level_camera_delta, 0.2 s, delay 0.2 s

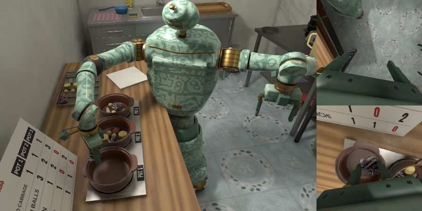R -255 673 577, -1 100 -5, -58 3 82, 45. L 436 541 657, 0 100 0, 96 0 -28, 110. Base. Camera 794, -1 60 80, 100 1 0

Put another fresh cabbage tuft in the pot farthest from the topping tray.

R512552470498502501498 L500500500500500500500 B500500500
